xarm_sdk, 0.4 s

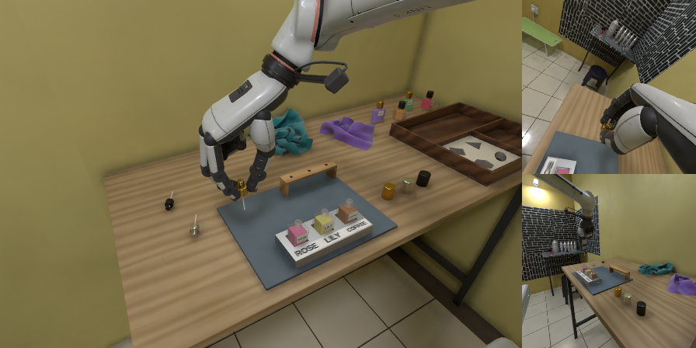R 526 204 180, -1 -1 -100, 20 98 -1, 10, tips 21 49 176, 34 81 178, 8 79 178, -14 61 79, -31 60 72. Camera 112 348 513, 75 -33 -58, -42 -91 -3
arm.set_servo_cartesian([526.2, 203.9, 180.2, -179.3, -0.4, 168.7])
arm.set_gripper_position(61)
arm.move_thumb(20.9, 49.4, 175.7)
arm.move_index(34.0, 81.4, 177.9)
arm.move_middle(8.5, 79.5, 177.5)
arm.move_ring(-14.1, 60.8, 79.3)
arm.move_little(-31.2, 59.7, 71.9)

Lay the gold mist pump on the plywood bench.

arm.set_servo_cartesian([534.5, 232.6, 175.5, -179.1, 3.8, 156.1])
arm.set_gripper_position(0)
arm.move_thumb(23.0, 61.4, 172.1)
arm.move_index(32.0, 72.6, 174.7)
arm.move_middle(8.2, 75.6, 175.6)
arm.move_ring(-14.8, 60.4, 79.6)
arm.move_little(-30.4, 59.3, 72.3)
